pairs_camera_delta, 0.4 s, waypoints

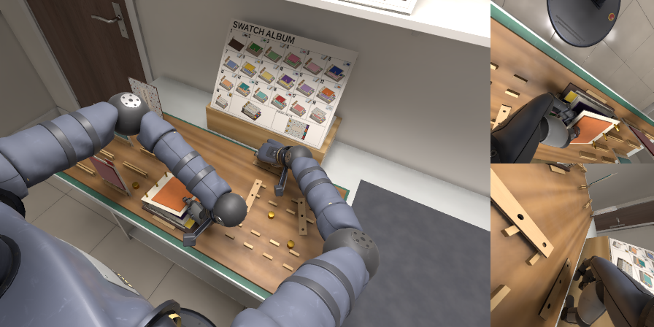R 94 -9 955, 25 16 96, -88 -38 29, 18, tips 17 24 106, 17 70 107, 6 44 75, -10 41 66, -22 39 60. L -162 110 772, -70 -38 60, -16 -74 -66, 1, tips 15 -38 124, 23 -54 125, 7 -54 126, -10 -43 56, -22 -41 50. Base. Camera 748, 3 -65 -76

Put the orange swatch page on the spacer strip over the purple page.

R: position x=+0 y=+0 z=+0 grip=+12 thumb thumb_x=-2 thumb_y=-8 thumb_z=+1 index index_x=-1 index_y=+9 index_z=+0 middle middle_x=+0 middle_y=+0 middle_z=+1 ring ring_x=+0 ring_y=+0 ring_z=-1 little little_x=+1 little_y=+0 little_z=-1 | L: position x=+0 y=-1 z=-1 rotation rx=+0.0 ry=-0.1 rz=+0.0 grip=-1 thumb thumb_x=-1 thumb_y=+0 thumb_z=+0 index index_x=+0 index_y=+1 index_z=+0 middle middle_x=+0 middle_y=+1 middle_z=+0 ring ring_x=+0 ring_y=+0 ring_z=+0 little little_x=+1 little_y=+1 little_z=+1 | base forward=+0 left=+0 turn_left=+0.0
